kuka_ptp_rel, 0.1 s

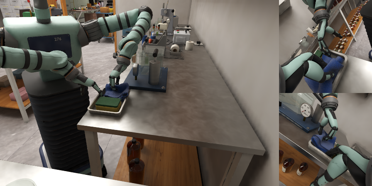R joints 104 38 -93 124 -153 59 -103, 382 87 21, -10 20 -97, 75 66 5, 81, tips 13 -10 103, 18 88 105, 2 89 106. L joints 108 91 -109 132 105 -33 2, 414 195 40, 0 0 -100, -46 89 0, 8, tips 19 -27 105, 17 -49 105, 3 -48 105. Torso joints 184. Camera 1082 -151 427, -71 52 -48, 58 82 3

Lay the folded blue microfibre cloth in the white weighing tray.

R: PTP_REL {A1 0.94, A2 0.79, A3 0.54, A4 0.50, A5 1.54, A6 -0.08, A7 -0.48}
L: GRIP(0.0)
